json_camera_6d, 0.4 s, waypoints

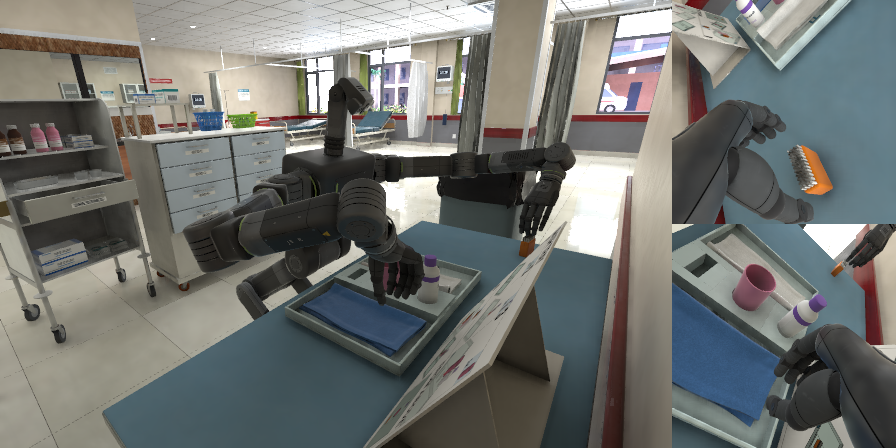R 98 132 638, 3 94 34, 63 -28 72, 21, tips 15 28 125, 21 65 125, 4 65 125, -13 65 122, -27 67 109. L 595 5 1030, 4 94 34, 75 -25 62, 85, tips 15 3 124, 21 -97 125, 4 -97 125, -12 -97 122, -28 -96 106. Base. Camera 465, -3 -94 -34
{"right": {"position": [0.098, 0.132, 0.638], "rotation": [-0.773, -0.196, 0.603, 0.633, -0.278, 0.722], "gripper": 0.021, "thumb": [0.015, 0.028, 0.125], "index": [0.021, 0.065, 0.125], "middle": [0.004, 0.065, 0.125], "ring": [-0.013, 0.065, 0.122], "little": [-0.027, 0.067, 0.109]}, "left": {"position": [0.595, 0.005, 1.030], "rotation": [-0.666, -0.231, 0.709, 0.745, -0.251, 0.618], "gripper": 0.085, "thumb": [0.015, 0.003, 0.124], "index": [0.021, -0.097, 0.125], "middle": [0.004, -0.097, 0.125], "ring": [-0.012, -0.097, 0.122], "little": [-0.028, -0.096, 0.106]}, "base": [0.000, 0.000, 0.000]}

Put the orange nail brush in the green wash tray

{"right": {"position": [0.098, 0.132, 0.639], "rotation": [-0.773, -0.196, 0.603, 0.633, -0.278, 0.722], "gripper": 0.021, "thumb": [0.015, 0.029, 0.125], "index": [0.021, 0.065, 0.125], "middle": [0.004, 0.065, 0.125], "ring": [-0.013, 0.065, 0.122], "little": [-0.027, 0.068, 0.109]}, "left": {"position": [0.594, 0.051, 1.045], "rotation": [-0.666, -0.236, 0.708, 0.746, -0.239, 0.622], "gripper": 0.085, "thumb": [0.015, 0.003, 0.124], "index": [0.021, -0.097, 0.125], "middle": [0.004, -0.097, 0.125], "ring": [-0.012, -0.097, 0.122], "little": [-0.028, -0.098, 0.106]}, "base": [0.000, 0.000, 0.000]}
